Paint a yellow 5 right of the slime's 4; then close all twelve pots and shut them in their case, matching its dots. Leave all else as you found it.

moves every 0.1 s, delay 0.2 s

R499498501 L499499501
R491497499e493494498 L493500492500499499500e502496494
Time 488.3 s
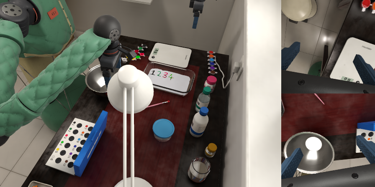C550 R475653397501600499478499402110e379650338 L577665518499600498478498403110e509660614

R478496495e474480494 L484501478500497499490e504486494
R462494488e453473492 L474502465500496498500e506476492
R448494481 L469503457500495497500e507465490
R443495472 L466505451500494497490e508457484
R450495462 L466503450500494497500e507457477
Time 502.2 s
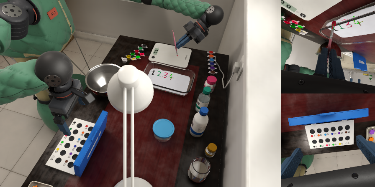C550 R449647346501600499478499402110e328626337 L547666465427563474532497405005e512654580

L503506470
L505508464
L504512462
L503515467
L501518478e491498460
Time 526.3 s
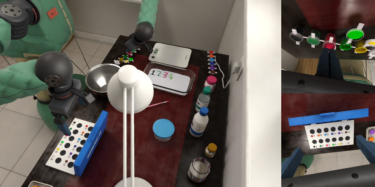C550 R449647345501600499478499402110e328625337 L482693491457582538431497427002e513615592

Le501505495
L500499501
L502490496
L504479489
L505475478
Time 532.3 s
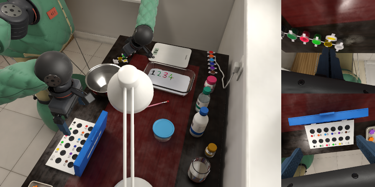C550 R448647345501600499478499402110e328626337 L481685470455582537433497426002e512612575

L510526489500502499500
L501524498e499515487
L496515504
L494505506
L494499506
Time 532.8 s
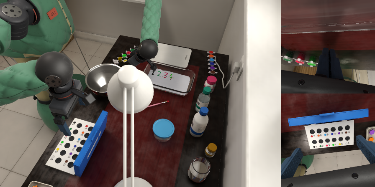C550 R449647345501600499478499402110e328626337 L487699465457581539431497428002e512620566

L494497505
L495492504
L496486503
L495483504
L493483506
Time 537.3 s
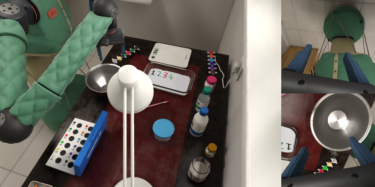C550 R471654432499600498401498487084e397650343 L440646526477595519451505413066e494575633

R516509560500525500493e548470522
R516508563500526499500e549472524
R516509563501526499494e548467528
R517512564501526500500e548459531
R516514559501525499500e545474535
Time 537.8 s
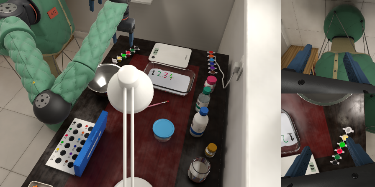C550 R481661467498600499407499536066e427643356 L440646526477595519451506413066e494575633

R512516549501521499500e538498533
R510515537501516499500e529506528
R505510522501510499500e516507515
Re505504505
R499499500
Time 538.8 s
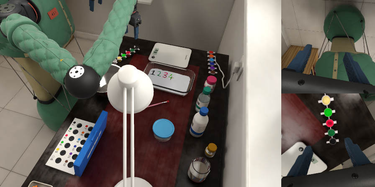C550 R489670494499600500428499570066e451632375 L440646526477595519451506413066e493575633

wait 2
R499498500
hold
R498501500500500500503
R495507499500501500500
R491517498500502500492
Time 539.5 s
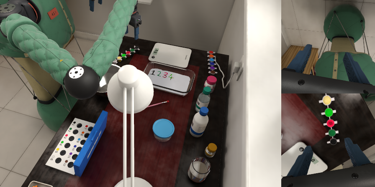C550 R489670494499600500428499570066e450632375 L440646526477595519451506413066e493575633

R486528497500502500500
R483535495500503500484
R484535494500503500500
R486533495500503500497
R491528498
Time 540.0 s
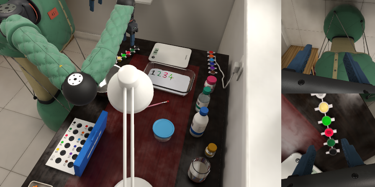C550 R484682492499600500431499572053e447639372 L440646526477595519451505413066e493575633

R495522500
R498517501
R500511501
R500504501 L499499501
R500500501500500500503
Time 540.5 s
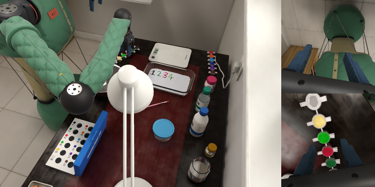C550 R480697491499600500433499574050e444648370 L440646526477595519451506413066e493575633

R499499500500500500460
R499499500500500500460
R499498501500500500460
R500498501500500500461
hold
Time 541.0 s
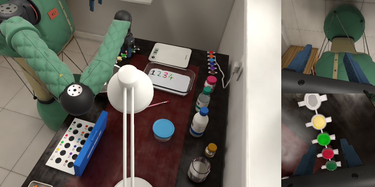C550 R480698491499600500433499574039e444649370 L440646526477595519451506413066e493575633

hold
hold
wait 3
R498499501
hold
hold
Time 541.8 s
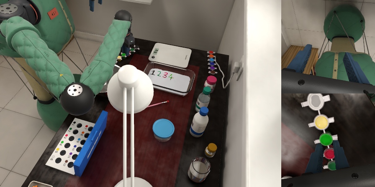C550 R480698491498600500433499574021e444649370 L440646526477595519451506413066e493575633

hold
R498489500
R497478499
R494463490500499500500e493480492
R490452480500498500500e484472484
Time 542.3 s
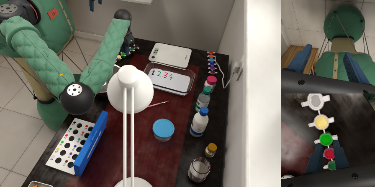C550 R480695491499600500433499574021e444648370 L440646526477595519451506413066e493575633

R486450472500497500500
R484453466499496500500
R483460458499495500500
R481466451500494501500
R476472446500494501500e440491466
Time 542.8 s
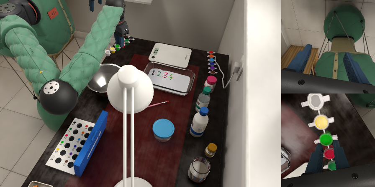C550 R473672477499600500429499570021e434635360 L440646526477595519451506413066e494575633

R473478447500494500500e436493469
R473482446499494500500e433494472
R474486445499494501500
R474488444499494501500
R473492444500494500500
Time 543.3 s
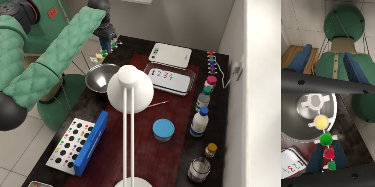C550 R460659447499600500421499562021e400629343 L440646526477595519451506413066e494575633

R473494444500494500500
R474496444499493500500
R475500444499493500500
R474504443499494500500
R474508441499494500500
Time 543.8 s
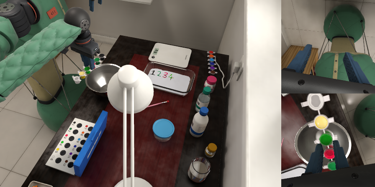C550 R446657415499600500414499551021e358629334 L440646526477595519451506413066e494575633

R474512441499494500500e436500509
R474516445500494500500
R472520446500494500500
R473526450499495500500
R476531454499495500500e461496515
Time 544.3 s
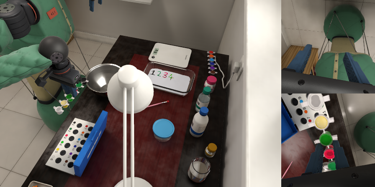C550 R432664383499600501409499541021e319629339 L440646526477595519451506413066e494576633

R481537460499495500500e472500511
R487538469499497500500
R491530480499498500500
R494521490
R497508496
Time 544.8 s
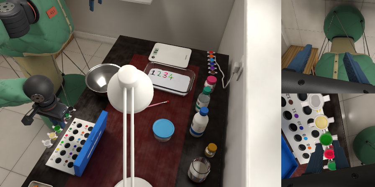C550 R422683361498600500406498533021e298627347 L440646526477595519451506413066e494575633

hold
hold
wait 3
R500498501
hold
R500498502
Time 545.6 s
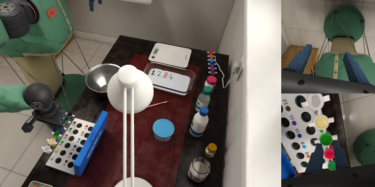C550 R420687359498600499406499533021e296626348 L440646526477595519451506413066e494575633

hold
hold
hold
R504499497500499500500
R509501493
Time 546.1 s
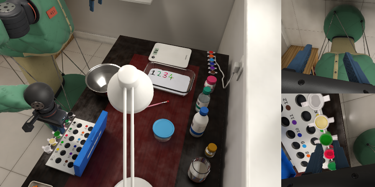C550 R421687359498600499406499533021e296626347 L440646526477595519451506413066e494575633

R514503490
R516504489
R513506492
R509508496
R504508500
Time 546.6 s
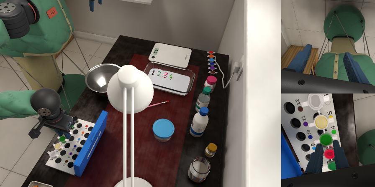C550 R427690354498600500405498532021e302627345 L440646526477595519451506413066e494575633

R501507501
hold
hold
hold
R499499501
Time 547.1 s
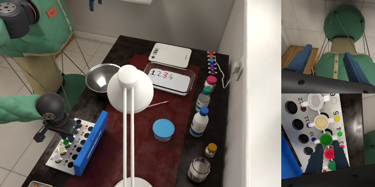C550 R429694353498600499405499532021e305627344 L440646526477595519451506413066e494575633

R498500500
R497501500
R498502500
R500502501
R500503501
R499503501
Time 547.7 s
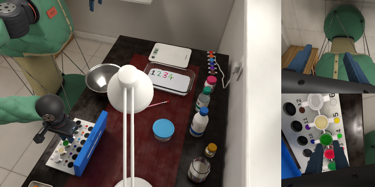C550 R429695353498600499405499532021e304627344 L440646526477595519451506413066e494575633

R499503501e503505498
R500503501
R499498501
R499498501
hold
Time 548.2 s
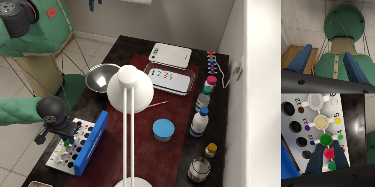C550 R429697353499600499405499532021e304628344 L440646526477595519451506413066e494575633

hold
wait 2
R499498501500500500507
R499499500
R499499500500500500516
R499500500
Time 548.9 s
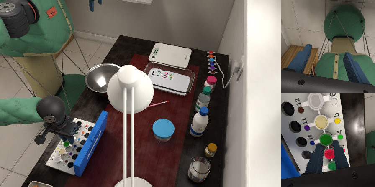C550 R429697353498600499405499532021e304628344 L440646526477595519451506413066e494575633

R499499501
R497487503
R494472504
R492462510500502499500
R491461518500505499500
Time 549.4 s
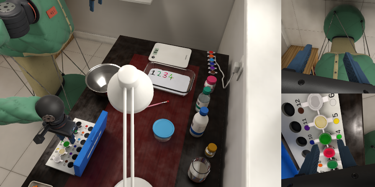C550 R428694353498600500405498532037e304628344 L440646526477595519451506413066e494575633

R500463531500510500500
R513466544500516499504
R527474550500522499500
R537482550500525499507
R543486549500526499500
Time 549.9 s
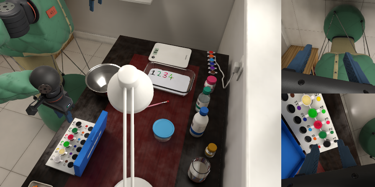C550 R430675369500600499414501550041e304627344 L440646526477595519451506413066e494575633

R545487548501527498503
R547490547501528498500
R548494544501528498503
R551496542501528497500e577504496 Le502503498
R554496539501528497500e577502501
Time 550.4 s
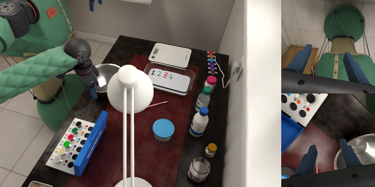C550 R455669395502600499449502586050e339630335 L440646526477595519451506413066e494575633

R556494537501528498500e578501505
R556495537501528498505
R557495538502529497500
R555497537502529497500
R556499536502529497500e568502522
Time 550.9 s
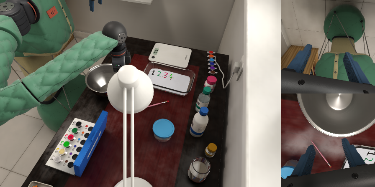C550 R486667416505600499500501600055e381631337 L440646526477595519451506413066e494575633

R558500534502529497505e566501526
R558500533502528497500e563502529
R559500533502528497500e560503531
R560501532503528497500
R559502530503528497505
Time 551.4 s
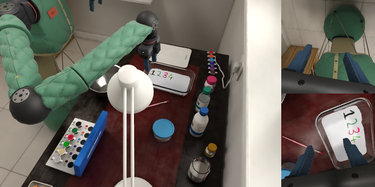C550 R518668434509600499552496585060e416631350 L440646526477595519451506413066e494575633

R558504528503528497500
R557506526503528497500
R558507525503528497500
R557508524503527497500
R557507523503527497500e541503545
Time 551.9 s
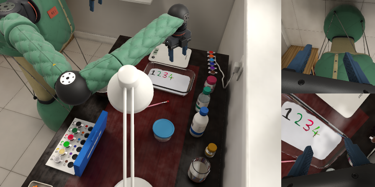C550 R551670450513599500588489546065e444633369 L440646526477595519451506413066e494574632

R560506522503527496500
R558506519503525496500
R552510514503522497500
R538508508502516498500
R525504504502511498500
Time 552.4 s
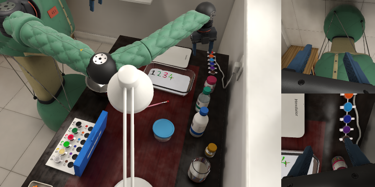C550 R583675462516599498599484499065e466634393 L440646527477595519451506413066e494574632

R512500500501506498500
hold
hold
hold
R499499499
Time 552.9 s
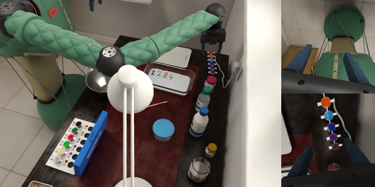C550 R592677464517598498597483484065e472635404 L440646527477595519451505413066e494574632

hold
hold
R498499498
hold
hold
hold
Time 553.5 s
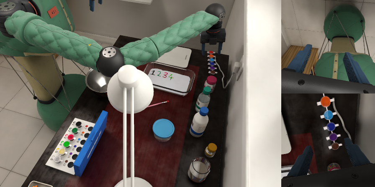C550 R592677463518598498597482484065e472635404 L440646527477595519451505413066e494574632

R502505503500500500503
R506513507500500500489
R509524513
R511531516500501499482
R510531513
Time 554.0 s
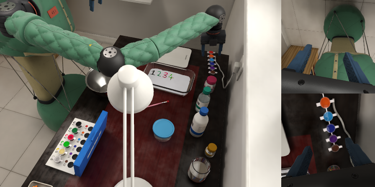C550 R594680465517598498597483484068e473636406 L440646527477595519451506413066e494574632

R509526507
R505520503500500500500
R502515500
R501507499
R500501500500500500503
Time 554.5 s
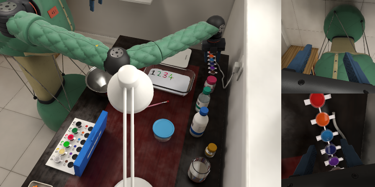C550 R599696470517598498597482483050e476643413 L440646527477595519451505413066e494574632

R499498500
R498498500500500499460
R499498499500500499460
R499498499500500500460
R499498500500500500472
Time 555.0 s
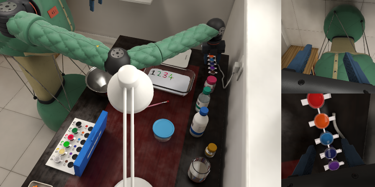C550 R599698470518598498597482483050e476645414 L440646527477595519451505413066e494574632

hold
hold
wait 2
R497489500
R493478500
R478470499
